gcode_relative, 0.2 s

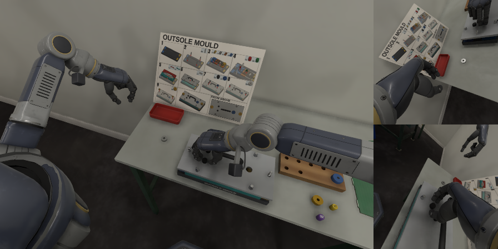R 406 71 73, 1 4 -100, 13 99 5, 25, tips 15 27 124, 24 67 126, 7 67 126, -10 41 65, -22 40 58. L 486 402 163, 0 0 -100, -71 71 0, 24, tips 15 -27 125, 23 -66 125, 7 -66 125, -10 -40 66, -21 -39 59. Base. Camera 106 28 607, 60 22 -77, 34 -94 0

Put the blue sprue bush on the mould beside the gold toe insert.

T1 G91 G1 X0.5 Y-0.4 Z6.4
T1 M100 (ring) -0.5 -1.1 0.0
T1 M100 (little) -0.1 -1.0 0.8
T2 G91 G1 X0.0 Y0.0 Z0.0 A0.0 B0.0 C0.0 S23.9
